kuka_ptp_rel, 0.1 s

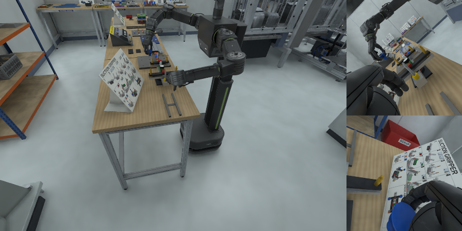R joints 105 41 -105 103 94 -50 13, 530 -77 1110, -6 -4 -100, 64 76 -7, 32, tips 12 17 104, 21 61 105, 6 61 105, -8 36 47, -18 35 43. L joints 83 77 -93 82 147 -80 -95, 445 355 1070, 0 -34 -94, -1 94 -34, 52, tips 13 -7 105, 20 -71 106, 6 -72 105, -9 -34 55, -18 -33 50. Torso joints 805. Base. Camera 655 1177 1595, -19 -71 -67, -97 23 2

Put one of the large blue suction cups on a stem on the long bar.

R: PTP_REL {A1 -0.32, A2 -3.43, A3 0.02, A4 -1.94, A5 -0.69, A6 0.31, A7 1.92}
R: GRIP(17.1)
L: PTP_REL {A1 0.00, A2 0.02, A3 0.00, A4 0.05, A5 -0.01, A6 0.02, A7 0.01}
L: GRIP(52.1)
